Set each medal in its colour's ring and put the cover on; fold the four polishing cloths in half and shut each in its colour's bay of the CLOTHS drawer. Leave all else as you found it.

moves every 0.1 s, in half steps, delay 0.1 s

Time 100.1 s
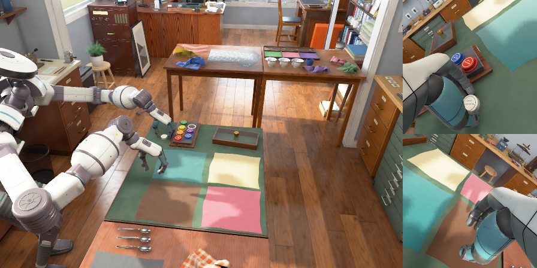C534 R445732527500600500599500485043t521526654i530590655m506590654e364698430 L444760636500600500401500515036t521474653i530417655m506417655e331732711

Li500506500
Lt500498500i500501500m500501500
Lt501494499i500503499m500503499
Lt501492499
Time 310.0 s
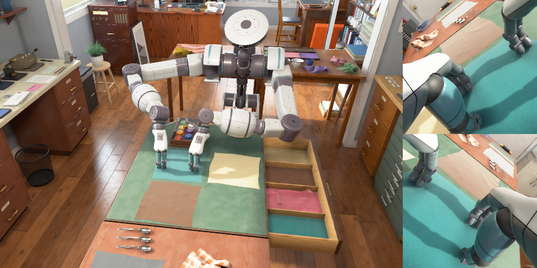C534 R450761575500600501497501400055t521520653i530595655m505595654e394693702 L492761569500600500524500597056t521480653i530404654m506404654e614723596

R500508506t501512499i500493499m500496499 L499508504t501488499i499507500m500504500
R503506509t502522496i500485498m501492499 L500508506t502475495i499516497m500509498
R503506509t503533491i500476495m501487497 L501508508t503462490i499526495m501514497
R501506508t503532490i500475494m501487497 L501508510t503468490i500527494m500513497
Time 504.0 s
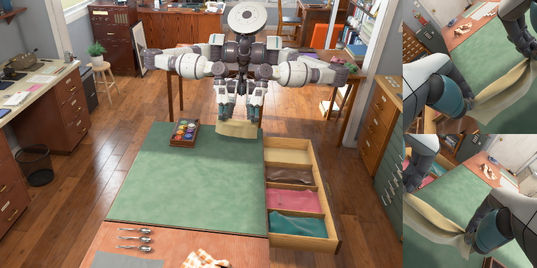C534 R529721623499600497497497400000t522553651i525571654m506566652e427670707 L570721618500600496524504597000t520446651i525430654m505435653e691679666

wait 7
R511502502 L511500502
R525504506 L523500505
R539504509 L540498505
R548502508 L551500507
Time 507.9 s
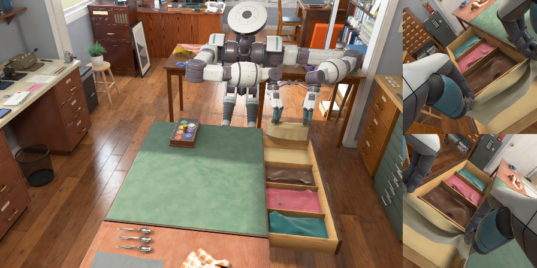C534 R606737640499600497498497400000t522553651i525571654m506566652e492673666 L647737635500600496524504597000t520446651i525430654m505435653e741683739

R498564507e501536497 L502560506
R499564504e506536498 L502558506
R501552502e506528498 L502552506
R501542504e504526499 L502542506
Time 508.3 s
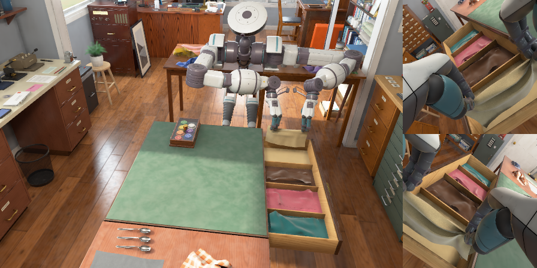C534 R606751641499600497498497400000t522553651i525571654m506566652e492680665 L648750636500600496523504597000t520446651i525430654m505435653e741684739

R501528502e502518499 L501528504
R500516500e500510500 L500516500
R500510500e502504499 L500510500
hold
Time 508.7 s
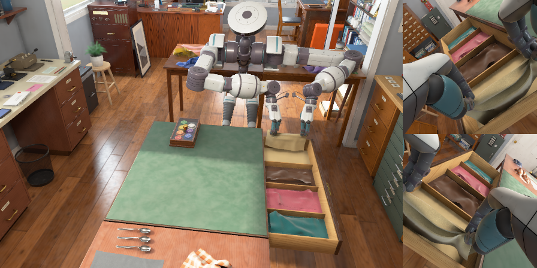C534 R606757642499600497498497400000t522553651i525571654m506566652e493684665 L648757637500600496523504597000t520446651i525430654m505435653e741685739

hold
hold
hold
hold
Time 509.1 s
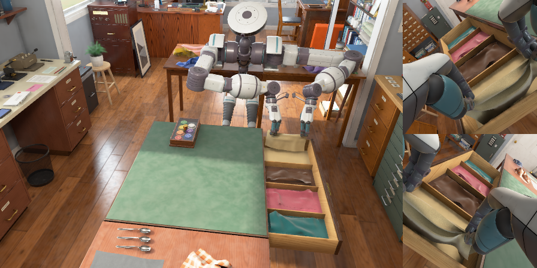C534 R606758642499600497498497400000t522553651i525571654m506566652e493684665 L648757637500600496523504597000t520446651i525430654m505435653e741685739

hold
hold
R500508500 L500510500
R501518502 L501520502
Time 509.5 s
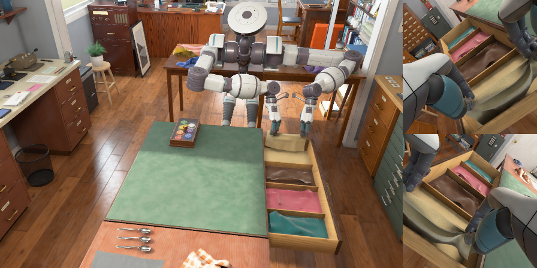C534 R606758642499600497498497400000t522553651i525571654m506566652e493684665 L648757637500600496523504597000t520446651i525430654m505435653e741685739

R501524502 L501524502
R501522502 L502522499
R502520499 L502518493
R501518496 L500516489
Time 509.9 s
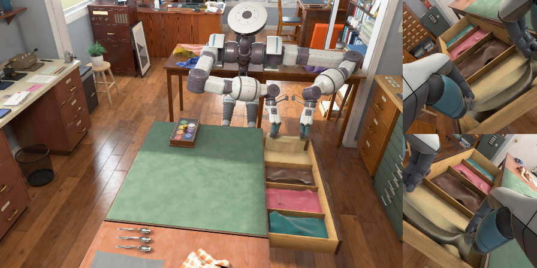C534 R606762642499600497498497400000t522553651i525571654m506566652e494687665 L648762637500600496523504597000t520446651i525430654m505435653e741686739

R498518488 L500516487
R496516482e498502501 L498516484
R496516482 L498514482
R496514482 L498512482
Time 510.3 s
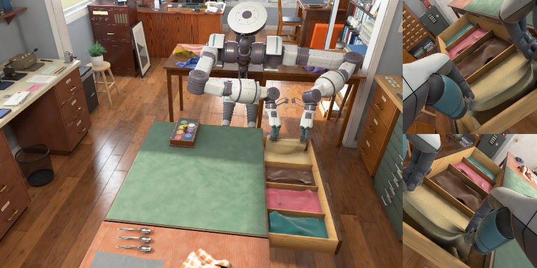C534 R606766639499600497498497400000t522553651i525571654m506566652e494689665 L648765634500600496523504597000t520446651i525430654m505435653e741687736

R498512482 L498510482
R497506480 L497506480
R497504480 L499506479
R497504480 L501506478
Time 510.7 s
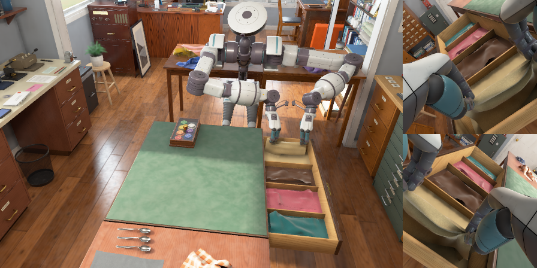C534 R606768635499600497498497400000t522553651i525571654m506566652e493690665 L647767630500600496523504597000t520446651i525430654m505435653e739688732

R496506478 L500506477
R494506479e498498501 L498506477
R494508479e500496500 L498506477
R497510480 L499508479
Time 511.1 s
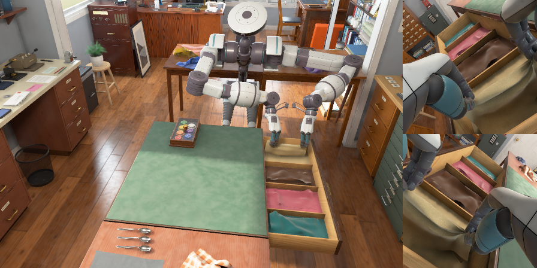C534 R605769631499600497498497400000t522553651i525571654m506566652e493690665 L647768625500600496523504597000t520446651i525430654m505435653e738689728

R500512481 L498512482t506469485
R500514481 L496514482502500499500
R498514482502500499500 L498512482
R498514484 L498512482m502510495
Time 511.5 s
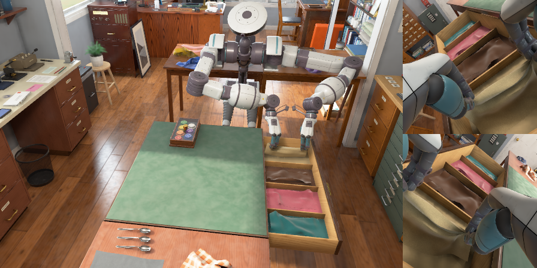C534 R605772627499600497498497400000t522553651i525571654m506566652e493691665 L646771621500600497523503597000t520446651i525430654m505435653e737690724

R499512485 L499510485e495498487
R498510488 L500508487500500500500
hold
Li503524489m500511494
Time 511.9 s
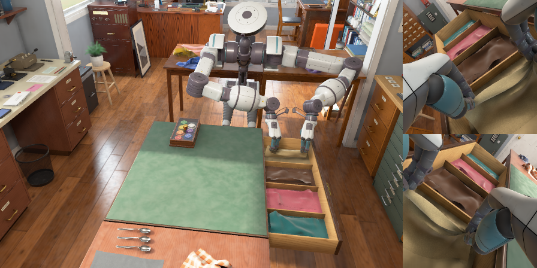C534 R604774624499600498498498400000t522553651i525571654m506566652e493693665 L646773618500600497523503597000t520446651i526430654m506435654e735691721

R500500500
Li501524489
Lt504471485i495518491
hold
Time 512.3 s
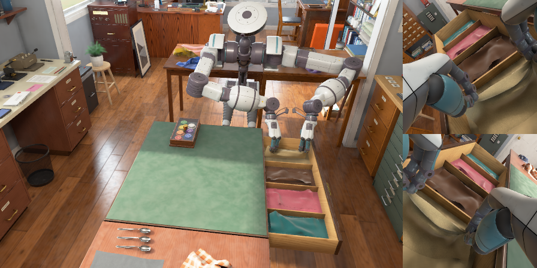C534 R604774624500600498498498400000t522553651i525571654m506566652e493693665 L646773618500600497523503597000t520441650i532436652m505435653e735691721

Li497518491
Lt504476487i492514493m502511495
L502500499t503482490
Li496516492
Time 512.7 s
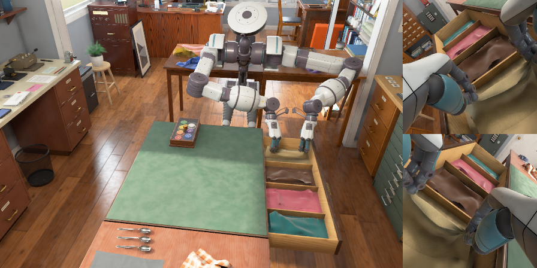C534 R605774624500600498498498400000t522553651i525571654m506566652e493693665 L646773618500600497523503597000t521432646i533437652m505438652e735691721

Li497518492
R500500500 L499500498
Lt506485492
Li500518491
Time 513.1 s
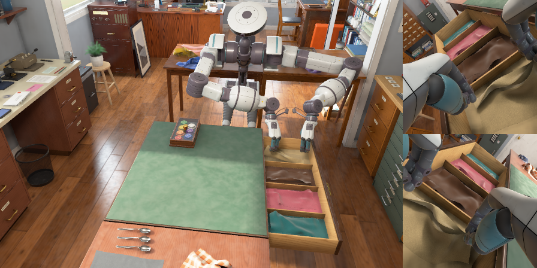C534 R604774624500600498498498400000t522553651i525571654m506566652e493693665 L646773618500600497523503597000t517430645i528437652m505440652e735691721

L501500502
hold
Li496516492m501507496
Li495515493
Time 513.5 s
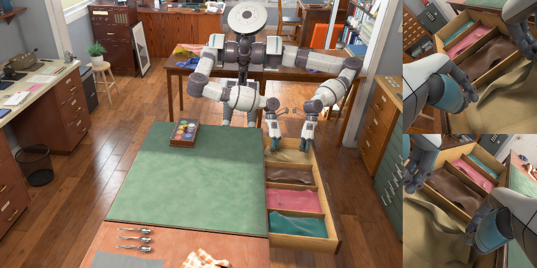C534 R605774624499600498498498400000t522553651i525571654m506566652e493693665 L646773618500600497523503597000t521430645i534440652m506440652e735691721

hold
Li497516492
hold
Lt506486492i497517491
Lt507486492m502508496
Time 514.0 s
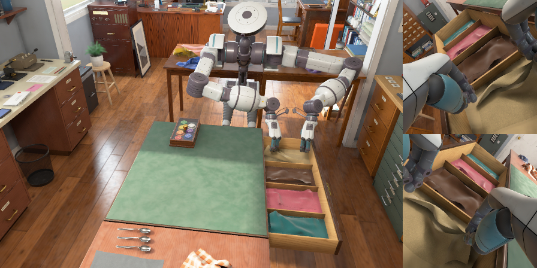C534 R605774624499600498498498400000t522553651i525571654m506566652e493693665 L646773618500600497523503597000t518429645i529438652m505439652e735691721

hold
Li497516492
hold
hold
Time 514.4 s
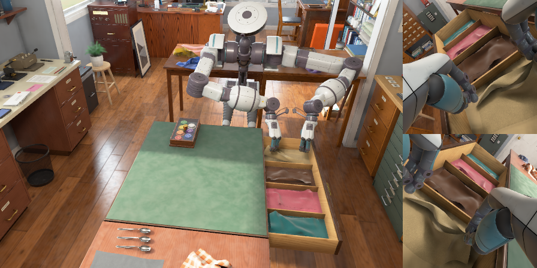C534 R605774624499600498498498400000t522553651i525571654m506566652e493693665 L646773618500600497523503597000t520429645i532439652m505440652e735691721

Li498517492
hold
R499502498
R499506490502500499500
R496512484
R495514480504500499500
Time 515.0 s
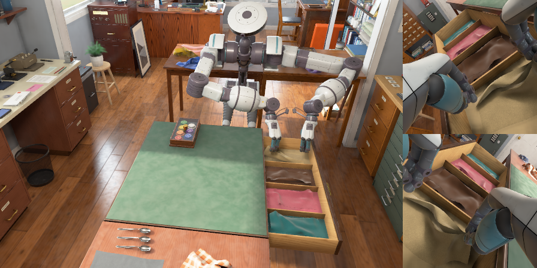C534 R605775623500600498498498400000t522553651i525571654m506566652e493694665 L646773618500600497523503597000t519429645i530438652m505440652e735691721

R494514483
R494514483502500499500
R496514484502500499500
R498516484
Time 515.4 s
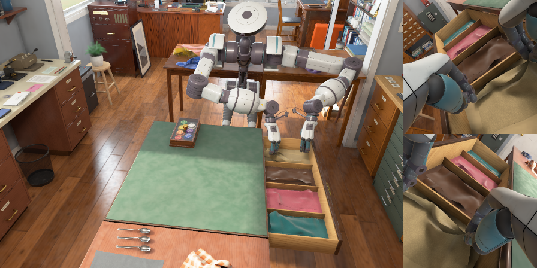C534 R603778620500600500498500400000t522553651i525571654m506566652e493696666 L646773618500600497523503597000t519429645i530438652m505440652e735691721

R499518485e506506500
R498522488e506506500
R499520492
R497518492
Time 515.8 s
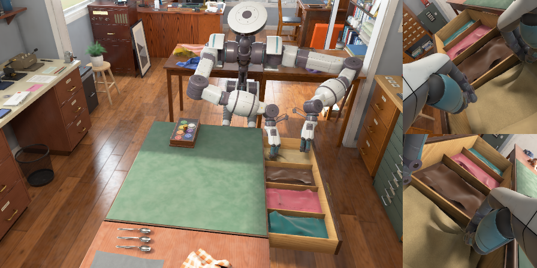C534 R603782617500600501498501400000t522553651i525571654m506566652e494697666 L646773618500600497523503597000t519429645i530438652m505440652e735691721

R497512491
R498508494
hold
hold
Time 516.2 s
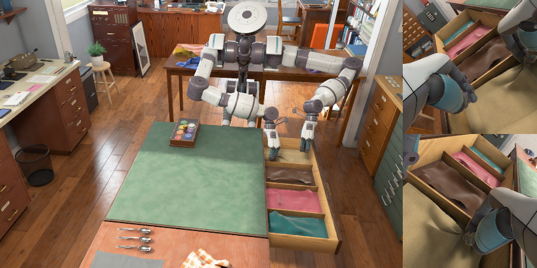C534 R603784615500600501498501400000t522553651i525571654m506565652e494699666 L646773618500600497523503597000t519429645i530438652m505440652e735691721

hold
hold
R501500502t504528487i504476490m500494497 L500496500t506488494i499516492m501506496
R501500504t502514494i503485494m500501499 L499494498t504504501i499504497m501497499
R502498506t498493501i502502499m500510502 L499492498t504527507i500487501m501485501
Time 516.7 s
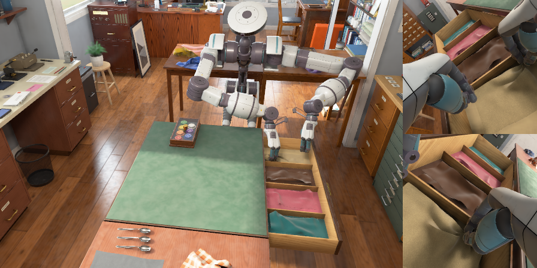C534 R603785615500600501498501400000t525554651i532570655m506564652e494699666 L646772618500600497523503597000t517429645i528438652m504439653e735691721

R500498506t497482502i498510500m500516503 L500492500t503531508i501479502m501480502
R500496506t499480503i500511500m500515503 L500492500t503532509i500480503m500484502
R500494506t499486502i500509501m500512502 L500494500t502535511i499480505m500485503
R501492502t500495501i499503501m499511502 L500494500t501536512m500486504
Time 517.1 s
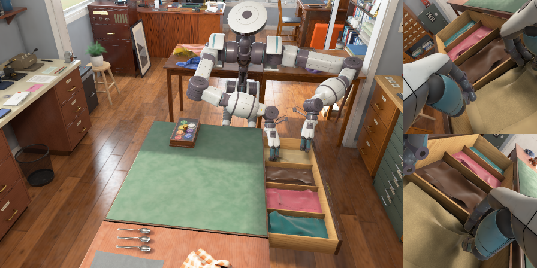C534 R603784617500600501498501400021t522537653i530580654m506576653e493699666 L646771618500600497523503597000t519428641i531437649m504433650e736690721

R500490500 L500494500t501537512m500485504
R500486500t500501500i500499500 L500494500
R501480502m500499500e501484497 L501494502
R498472501m500496500e497476497 L503492501t501537512m500485505
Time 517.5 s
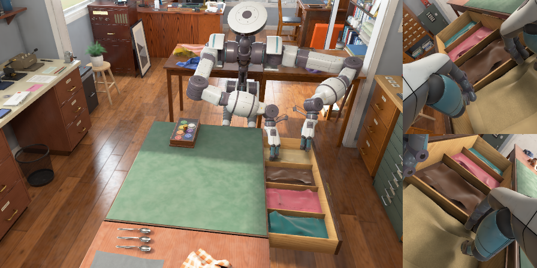C534 R603781617500600501498501400028t521535653i530581655m505585655e493698666 L646770618500600497523503597000t519429641i531437649m504432650e736690722

R498466501t500498500i500503500m500498500 L502492499
R500472506 L500492500
R504476511 L499492503t501538512
R506474517498500501500t500499500 L500490506
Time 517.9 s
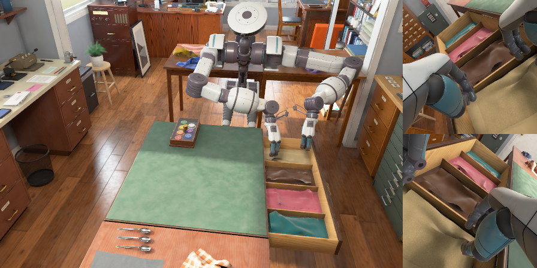C534 R603775618500600501498501400029t521534653i530583655m505583655e492694666 L646768618500600497523503597000t519429641i531437649m504432650e736690722

R506468521 L501486508
R505468526498500501500 L501484508t501537512
R503470527e497476499 L501486508
R506472521498500501500 L501488508
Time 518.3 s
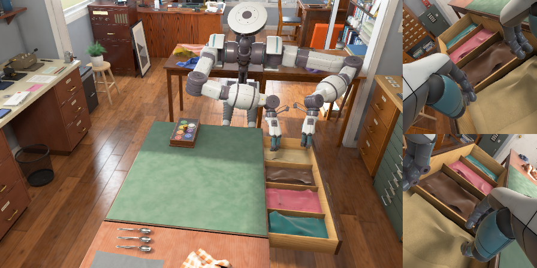C534 R604769623500600499498499400030t521533653i530583655m505583655e492691666 L647765620500600497523503597000t519430641i531438649m504432650e737689724

R506472517 L503490508
R505478513 L503492508
R503486509 L499494504
R502494506
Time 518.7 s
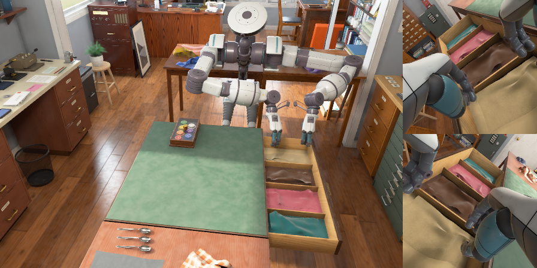C534 R605764626500600498498498400030t521533653i530583655m505583655e492688665 L647763622500600497523503597000t519430641i531438649m504432650e737689726

R501498502 L500500500
hold
hold
hold
hold
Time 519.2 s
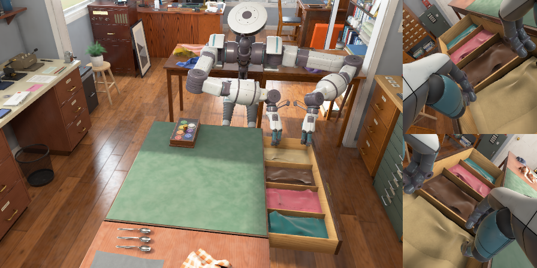C534 R605763627500600499498499400030t521533653i530583655m505583655e492687665 L647763622500600497523503597000t519430641i530438649m504432650e737689726

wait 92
R494490500t500498500i500501500m500502500 L499494496t502531512i500484506m500491504
R487476500498500501500t500495500i500505500m500505500 L497488492502502499500t501534512i500481506m500487504
R482462498t500492500i500508500m500508500e482472504 L497482486502506499500t501538512i500477506m501485504
R478454497t500490500i500510500m500510500e477466506 L496478484500508500500t500541512m501480505
R470442498498500501500t500489500i500510500m500511500e467462510 L496470478500510500500i500475506m501477505
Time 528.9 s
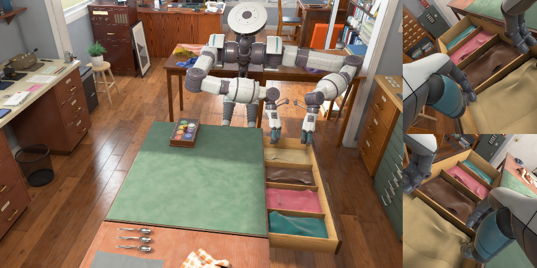C534 R603759627500600498498498400038t521529653i530588655m505588655e490684666 L647761620500600498525502597000t519430641i531438649m504432650e737688725

R460436500i500507500e456462514 L495466474503510501500t500542512i500473506m500480505
R445442501e445464520 L494466470503510501500t498551512i500466506m499475505
R430456502500500500500e435470525 L491468469500512500500t499550512i502462507m499474504
R419472499e424478531 L492470465500514500500t503528502i499478501m501482501
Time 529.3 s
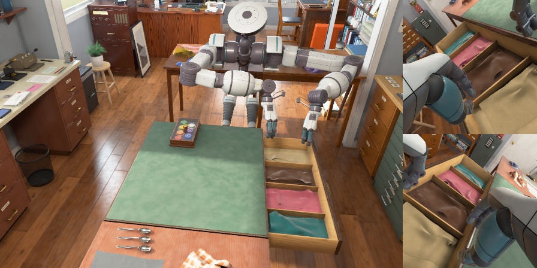C534 R595747626499600496498496400059t521518653i530597655m505598655e481677669 L646754615499600499532501595027t518462651i531416654m504412654e736687721

R410486498e414494537 L494478464502516499500t504517500i499485500m502486500
R404490498e412494544 L495482462502516499500
R399492502e407496550 L496488459500518500500
R401492503e411494553 L493490458500518500500e484500467
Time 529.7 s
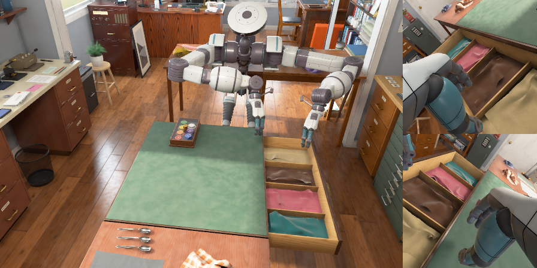C534 R576743626500600496498496400060t521518653i530598655m505599655e464674676 L644749608500600500542500591077t521491653i530393655m506393655e733687716

R405496506e416498556 L492496460502518499500
R408488503e425494557 L492490458500518500500
R408494505e426498560 L495498462501516497500e482502466
R408490503e427496564 L492496460501516497500e479498465
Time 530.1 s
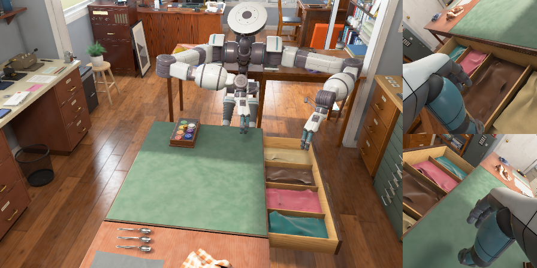C534 R556741627500600496498496400060t521518653i530598655m505599655e446673688 L643748599500600500554500584080t521492653i530392655m506392655e730687708

R410488503e432496567 L490492459500518500500e479496465
R410496504e438502565 L491500463500518500500
R418492502e446498562 L495496462500516500500
R427492498e451500558 L496498465502514499500
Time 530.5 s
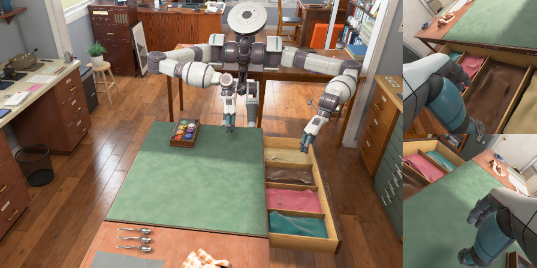C534 R537739628500600496498496400060t521518653i530598655m505599655e431673702 L641747591501600501565499576080t522492653i530392655m506392655e725687701

R435494498e461500550 L496498470500512500500
R446498498 L498500475500510500500
R458496500 L500498481500508500500
R472496499 L501498485
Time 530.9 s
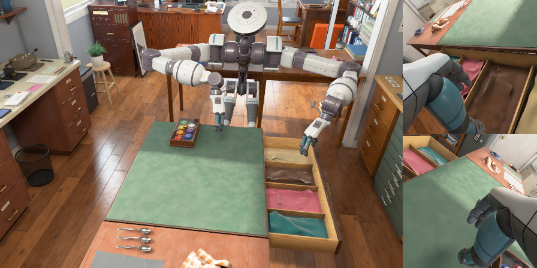C534 R523738628500600496498496400060t521518653i530598655m505599655e422673713 L640746584501600501572498570080t522492653i530392655m506392655e721688695

R483496500 L501500491499502498500
R493498498 L501500496
R497498499
hold
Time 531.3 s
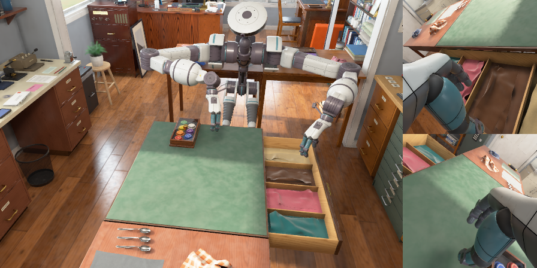C534 R519737628500600496498496400060t521518653i530598655m505599655e420673716 L640746582502600502573498568080t522492653i530392655m506392655e719688693

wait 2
L498500501
L496500501 B500501500
L494500502 B501503500
L494500502 B501504500
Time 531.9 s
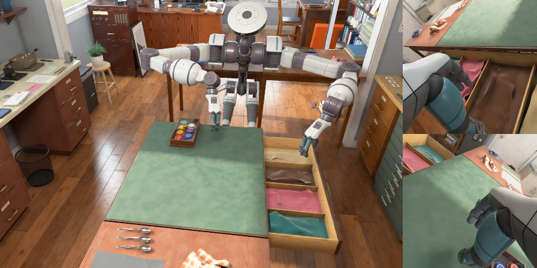C534 R519737628500600496498496400060t521518653i530598655m505599655e420673716 L640746582502600501573498568080t522492653i530392655m506392655e719688693

L494502502 B501504500
L492502503 B501504500
L489500506 B502505500
L487498507 B502506500
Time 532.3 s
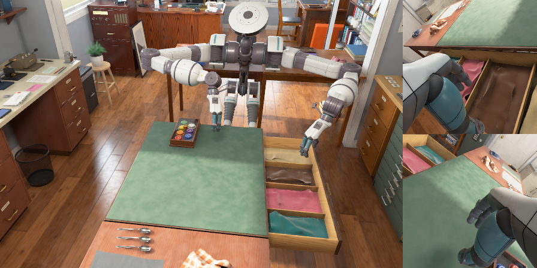C534 R521737627500600496498496400060t521518653i530598655m505599655e422673716 L640746582502600501573498568080t522492653i530392655m506392655e721688692

L487500507 B502506500
L487500507 B502507500
L486500507 B503508500
L484500508 B503509500
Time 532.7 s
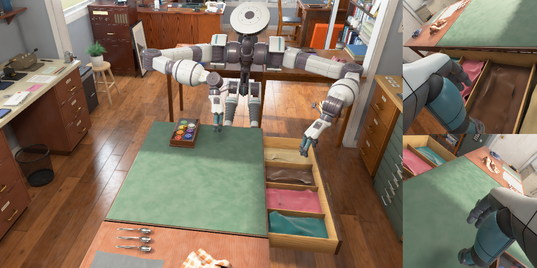C534 R523737626500600496498496400060t521518653i530598655m505599655e424673714 L640746582502600501573498568080t522492653i530392655m506392655e723688691

L482502509 B503509500
L480500509 B503510499
L480498509 B503510499
L478500510 B503511500
